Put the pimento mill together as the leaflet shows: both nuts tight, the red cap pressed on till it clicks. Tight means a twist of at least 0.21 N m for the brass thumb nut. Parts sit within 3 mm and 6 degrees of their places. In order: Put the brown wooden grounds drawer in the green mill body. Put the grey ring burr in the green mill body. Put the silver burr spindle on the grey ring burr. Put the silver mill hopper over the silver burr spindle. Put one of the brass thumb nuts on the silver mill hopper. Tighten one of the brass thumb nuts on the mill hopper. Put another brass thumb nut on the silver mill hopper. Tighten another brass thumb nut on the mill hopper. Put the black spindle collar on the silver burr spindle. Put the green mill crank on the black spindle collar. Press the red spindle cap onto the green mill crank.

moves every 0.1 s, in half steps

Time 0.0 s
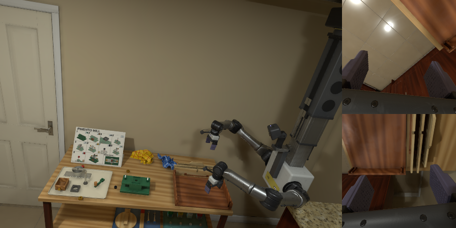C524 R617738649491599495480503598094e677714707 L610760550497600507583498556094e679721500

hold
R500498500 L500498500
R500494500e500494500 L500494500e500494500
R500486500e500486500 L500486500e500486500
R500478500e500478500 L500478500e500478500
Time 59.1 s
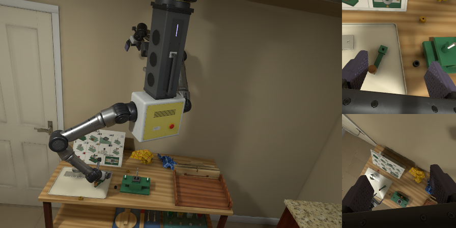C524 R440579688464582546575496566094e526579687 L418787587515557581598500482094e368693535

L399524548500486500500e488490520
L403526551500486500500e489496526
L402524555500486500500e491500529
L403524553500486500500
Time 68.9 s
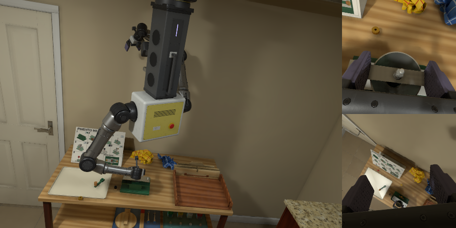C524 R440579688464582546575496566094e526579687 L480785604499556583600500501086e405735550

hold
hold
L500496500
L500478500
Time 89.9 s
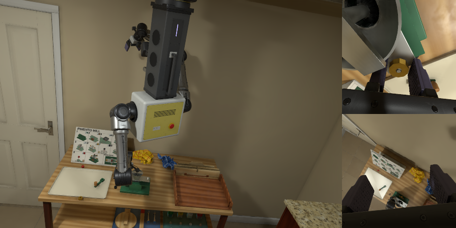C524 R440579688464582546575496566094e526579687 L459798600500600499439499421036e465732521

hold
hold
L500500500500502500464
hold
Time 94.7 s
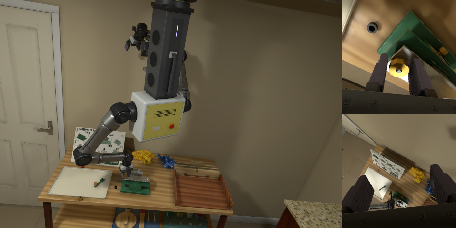C524 R440579688464582546575496566094e526579687 L459798600500600500580500560036e394730555

L500500500500376500500
L500500500500376500500
L502500500500374500500
L500500500500374502500
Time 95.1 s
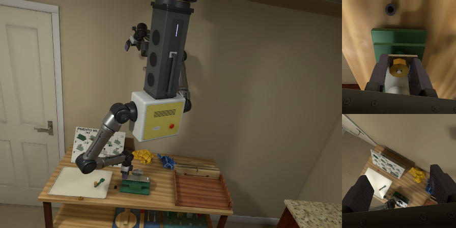C524 R440579688464582546575496566094e526579687 L459798600501600500503500600036e404732542

L502500500500376502500
L500500500500376500500
L500500502500376500500
L500500500500374500500
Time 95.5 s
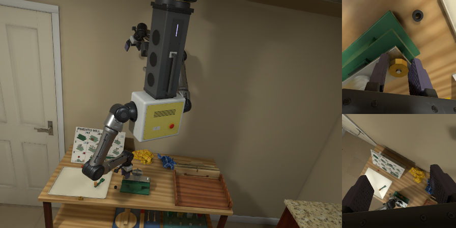C524 R440579688464582546575496566094e526579687 L459798600500600500424500565036e419734531

L502500500500374500500
L502500500500376500500
L500500502500376502500
L500500502500376502500
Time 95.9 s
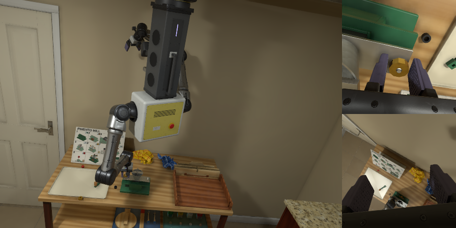C524 R440579688464582546575496566094e526579687 L459798600500600500402500481036e439734523

L502500500500378500500
L502500500500394500500
L500500500500418502464
L498500502500454502500
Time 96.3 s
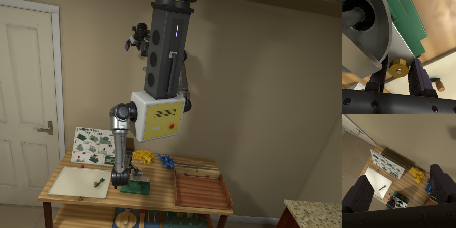C524 R440579688464582546575496566094e526579687 L459798600500600500436500423036e462732521

hold
L500500500502498500500
hold
hold
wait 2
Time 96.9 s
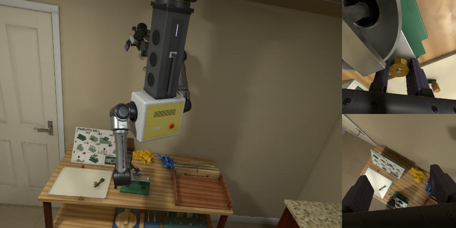C524 R440579688464582546575496566094e526579687 L459798600500600500439500421029e464732521

L502500500500542500500
L502500500500586500500
L502500500500614500500
L502500500500622500500
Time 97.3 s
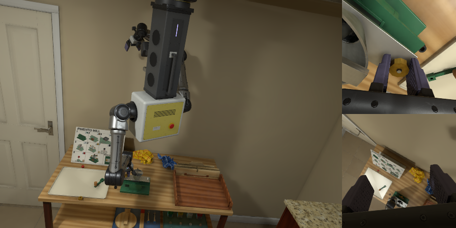C524 R440579688464582546575496566094e526579687 L459798600500600500409500460029e449734521

L502500498500626500500
L502500498500626500500
L500500498500624500500
L500500498500624500500
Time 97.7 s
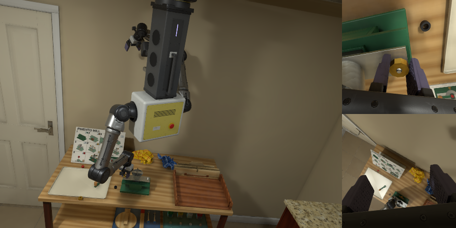C524 R440578688464582546575496566094e526578687 L459799600500600500411500546029e426735527

L500500498500626500500
L500500498500626500500
L500500500500624500500
L498500500500626500500
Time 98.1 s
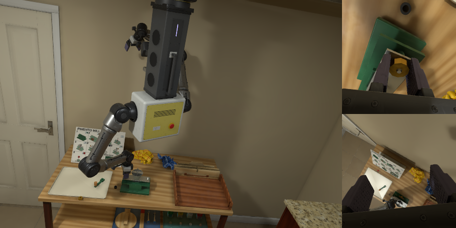C524 R440579688464582546575496566094e526578687 L459799600500600500481500598029e409733538

L498500500502626500500
L498500500502624500500
L498500500502624500500
L500500500502626500500
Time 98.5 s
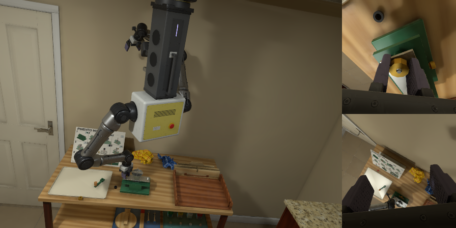C524 R440579688464582546575496566094e526578687 L459799600500600500565500576029e398731551

L500500500500626500500
L500500502500624500500
L500500502500624500500
L500500502500624500500
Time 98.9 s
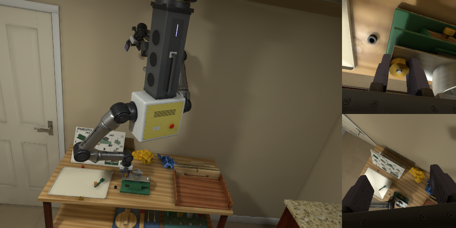C524 R440579688464582546575496566094e526579687 L459799600500600500600500498029e390727565

L500500502500616500500
L500500500500600500500
L500500500500562500500
hold
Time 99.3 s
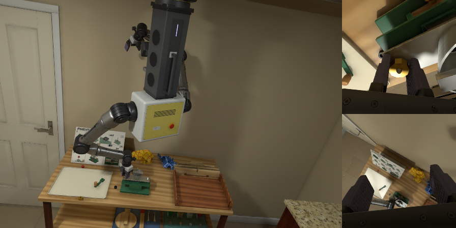C524 R440579688464582546575496566094e526579687 L459799600500600500577500436029e386723578

L500498500500506500500
hold
L502498500500508500500
L502498500500536500500e498494520
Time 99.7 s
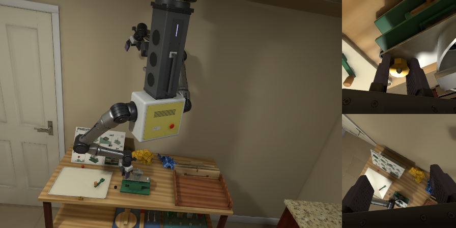C524 R440579688464582546575496566094e526579687 L459799600500600500575500434029e386723578

L502500500500562500500
L500500500500552500500
L500500500
hold
